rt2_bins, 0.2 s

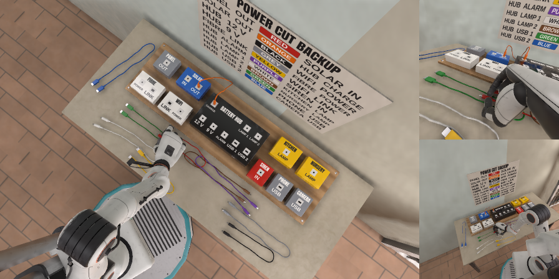R 451 328 3, -7 43 -90, 90 42 13, 0, tips 25 52 155, 26 79 157, 9 63 90, -14 59 81, -31 59 73. Base. Camera 529 49 1277, 7 13 -99, 86 -51 0

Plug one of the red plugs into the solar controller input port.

0 128 128 128 128 128 128 255 128 128 128 128 128 128 128 128 128 128 128 128 128 128 128 128 128 128
